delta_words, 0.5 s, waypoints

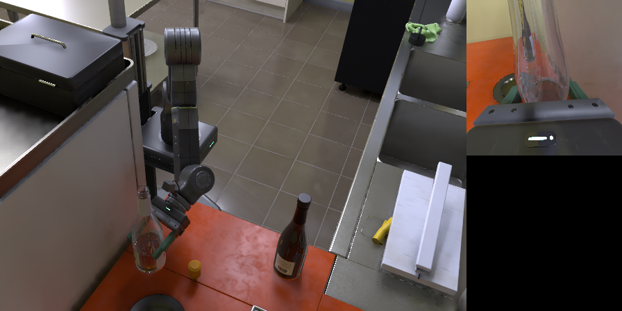R -165 978 711, -57 36 -74, -80 -1 60, 79. Camera 1106, 4 68 74, 100 -7 0

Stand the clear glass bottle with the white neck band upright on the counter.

R down 33 tipnear 1 close 10
